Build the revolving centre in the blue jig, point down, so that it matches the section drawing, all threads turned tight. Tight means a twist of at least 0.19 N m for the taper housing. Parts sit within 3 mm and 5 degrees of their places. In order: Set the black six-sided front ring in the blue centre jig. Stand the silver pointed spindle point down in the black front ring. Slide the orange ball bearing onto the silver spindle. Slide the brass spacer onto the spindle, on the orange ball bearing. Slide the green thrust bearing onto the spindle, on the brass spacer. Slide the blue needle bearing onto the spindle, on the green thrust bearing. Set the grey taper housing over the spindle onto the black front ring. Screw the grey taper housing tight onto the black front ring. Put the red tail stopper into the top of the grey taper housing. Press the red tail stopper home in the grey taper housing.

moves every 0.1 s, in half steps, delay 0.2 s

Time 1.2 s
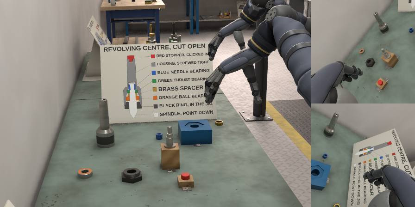C518 R559589648500600500404500530096t515488623i521606624m504606625r487607622l472604602e637575690 L546590537500600500595500470096t515512623i521394624m504394625r487393622l472396602e584575458

hold
B505500496
B517500485
B532499470
R492506509 L490504508 B545498458
B552498453
B552498454
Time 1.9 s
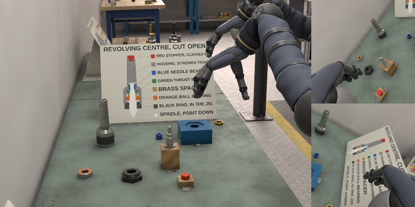C518 R557588658499600501407499536096t515488623i521606624m504606625r487607622l472604602e636575694 L536589548499600500593501464096t515512623i521394624m504394625r487393622l472396602e572575464

B546498459
B535499468
R506496495 B520500483
R505496493
L506496492
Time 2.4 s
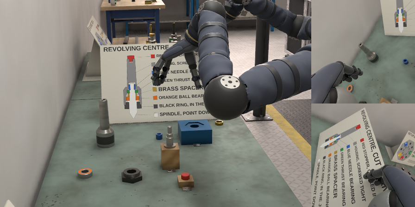C518 R549589684500600500413500548096t515488623i521606624m504606625r487607622l472604602e634575709 L513590578500600499587500451096t515512623i521394624m504394625r487393622l472396602e535575492

hold
hold
hold
hold
Lr500502500
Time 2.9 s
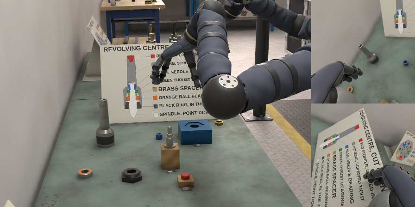C518 R549589685500600500413500549096t515488623i521606624m504606625r487607622l472604602e634575710 L513589579500600500587500451096t515512623i521394624m504394625r487393622l472396602e533575493

Li501500500m501500500r500520501l501508504
Li502500500r501552487l503537506
Li502500500m502500500r502563458l507561486
Lr502543447l506555457
Lr502515460l504527453
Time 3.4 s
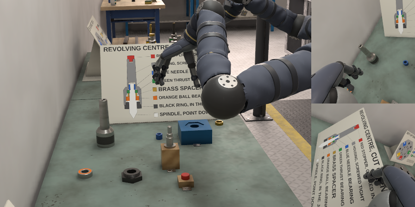C518 R549589685500600500413500549096t515488623i521606624m504606625r487607622l472604602e634575710 L513589579500600500587500451096t515512623i522395624m505394625r488432617l473420609e533575493

Lr501501486l501504471
Lr500500498l500499493
Lr500500497l501499497
Rr500499500 Lr500500498
Ri501500500m501500500r500480501l501492504 Lr500500498
Ri502500500m502500500r501448487l503463506 Lr500500499
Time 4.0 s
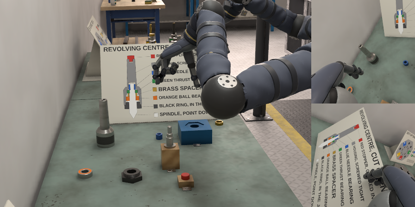C518 R549589685500600500413500549096t515488623i521606624m504606625r487607622l472604602e634575710 L513590579500600500587500451096t515512623i523394624m506394625r490460568l479461561e533575493

Rr502437457l507439486
Ri502500500r502457447l506446460
Rr502485460l505472455
Rr501499486l501496473
Rr500500498l500500491
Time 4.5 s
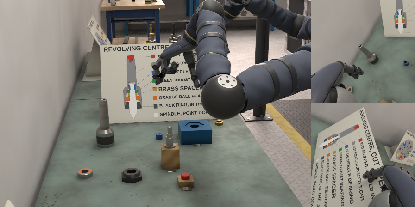C518 R549589685500600500413500549096t515488623i523605624m506606625r489540576l479539579e634575710 L513590579500600500587500451096t515512623i523394624m506394625r490460567l479461559e533575493

Rr500500498 L498502499t500496501i501507501m500504500
Rl500500498 L487514491500494500500t500489501i501508501m500511500
L473532479500486500500t500490501i500507501
Rr500500498l500500498 L458552469500478500500i500504500m500505500
Rl500500498 L447564461500472500500t500497500i500503500m500501500
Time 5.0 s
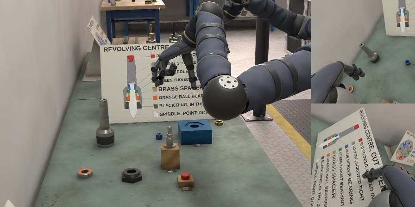C518 R549589685500600500413500549096t515488623i524605624m506606625r490540567l479538562e634575710 L511592578500600500589500454089t515505624i524402625m506401625r490460567l479461559e533575493

L440570456500470500500t499500500m500501500
L439572455500470500500
L440572456500470500500t500501500
L439572458499468502500
L439572458499468502500
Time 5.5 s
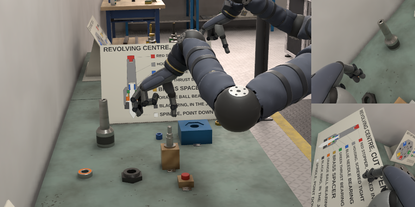C518 R549589685500600500413500549096t515488623i524605624m506606625r490540566l478539560e634575710 L497608568501600500597499475082t515502624i524405625m506405625r490460567l479461559e539579485

L442572457500470500500
L450568463502472501500
L461562473500476503500
L477554484499484502500e498510506
L490544493500490500500e498508506
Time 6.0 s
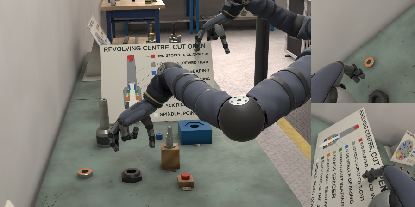C518 R549589685500600500413500549096t515488623i524605624m506606625r490540566l478539560e634575710 L481627557501600500600499504082t515502624i524405625m506405625r490460567l479461559e541584484

L498524499
hold
hold
L500500500
L500504500t500495500i500504500m500504500
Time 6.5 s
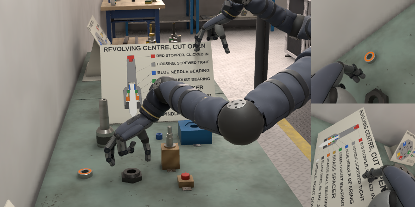C518 R549589685500600500413500549096t515488623i524605624m506606625r490540566l478539560e634575710 L478637554500600500599500513082t515502624i524405625m506405625r490460567l479461559e541587485

L501522498i500505500m500505500
L504540498t500495500i500505500m500505500
L504548498t500495500i500505500m500505500
L501544498t500495500i500505500m500505500
L500526500t500495500i500505500m500505500
Lt500495500i500505500m500505500
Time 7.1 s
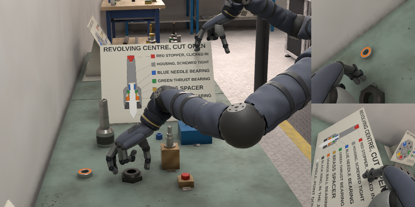C518 R549589685500600500413500549096t515488623i524605624m506606625r490540566l478539560e634575710 L479644554500600500599500512070t515496624i524411625m506411625r490460567l479461559e542589485

Lt500495500i500505500m500505500
Lt500495500i500505500m500505500
Lt500496500i500505500m500505500
Lt500496500i500505500m500505500
Lt500501500i500501500m500502500
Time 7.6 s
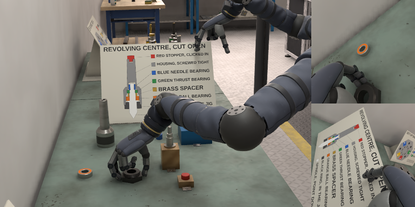C518 R549589685500600500413500549096t515488623i524605624m506606625r490540566l478539560e634575710 L479647554500600500599500512056t515489624i524418625m506418625r490460567l479461559e542590486

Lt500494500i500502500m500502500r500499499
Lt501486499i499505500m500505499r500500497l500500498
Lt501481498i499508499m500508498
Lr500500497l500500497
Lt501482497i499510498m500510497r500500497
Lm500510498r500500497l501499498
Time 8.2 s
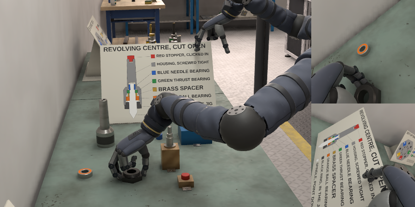C518 R549589685500600500413500549096t515488623i524605624m506606625r490540566l478539560e634575710 L479647554500600500599500512050t515487625i524422626m506421625r490460563l479460557e542590486

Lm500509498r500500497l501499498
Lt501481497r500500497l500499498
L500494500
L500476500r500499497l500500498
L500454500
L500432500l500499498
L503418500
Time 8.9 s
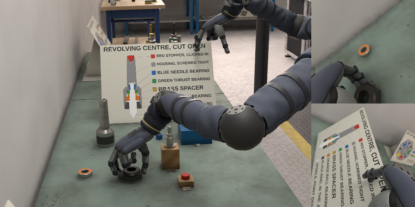C518 R549589685500600500413500549096t515488623i524605624m506606625r490540566l478539560e634575710 L479646554501600500599499512050t515487624i523422625m506422625r490460559l479459554e542590486

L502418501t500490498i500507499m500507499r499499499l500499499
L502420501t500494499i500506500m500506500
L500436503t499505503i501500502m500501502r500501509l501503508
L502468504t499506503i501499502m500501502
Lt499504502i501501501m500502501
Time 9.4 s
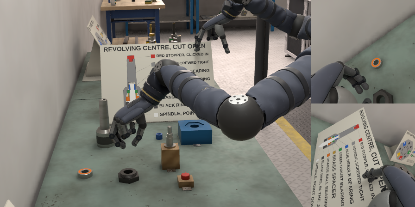C518 R549589685500600500413500549096t515488623i524605624m506606625r490540566l478539560e634575710 L479623554500600500599500513015t516464621i523435624m506435623r490459557l478458552e541584485

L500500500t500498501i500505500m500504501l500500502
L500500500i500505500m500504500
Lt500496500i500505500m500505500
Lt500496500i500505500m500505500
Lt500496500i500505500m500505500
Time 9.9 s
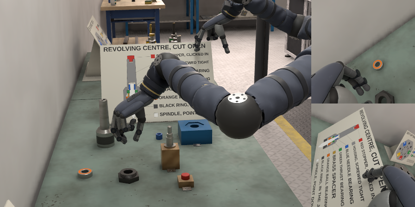C518 R549589685500600500413500549096t515488623i524605624m506606625r490540566l478539560e634575710 L479621554500600500599500512016t515468624i524438625m506438625r490460566l479461560e540583485

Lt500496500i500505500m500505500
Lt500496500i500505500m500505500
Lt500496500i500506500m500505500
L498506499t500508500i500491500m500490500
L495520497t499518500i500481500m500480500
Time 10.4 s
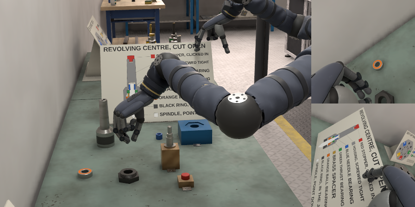C518 R549589685500600500413500549096t515488623i524605624m506606625r490540566l478539560e634575710 L479621555500600500599500512002t515462624i524445626m506446625r490460566l479461560e540583485

L491540496500498500500t500526500i501474500m500478500
L488556496t500528500i500472500m500474500
L489558495499498502500t500524500i500476500m500476500
L495548497i499484499
L498530499500498500500
